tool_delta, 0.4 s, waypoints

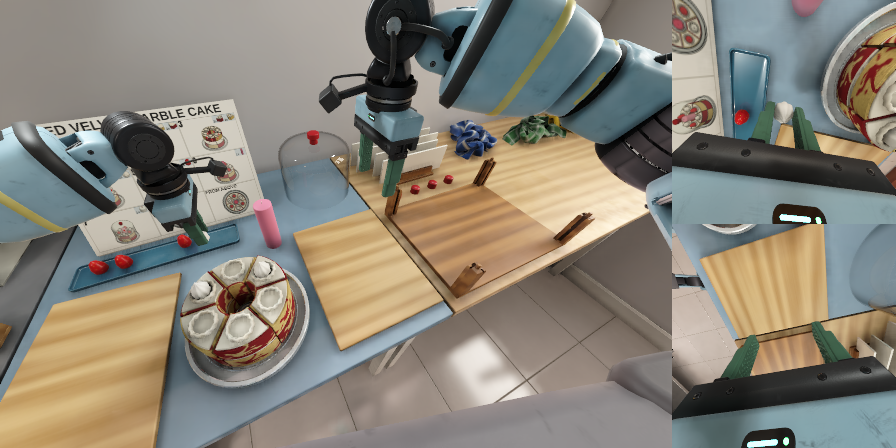R 73 234 344, -1 100 -1, -39 0 92, 75. L -290 362 318, 0 100 1, 37 1 -93, 26. Base. Camera 460, 0 72 69, 100 0 0

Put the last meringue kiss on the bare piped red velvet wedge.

R500500500 L534628433499500500494 B500500500
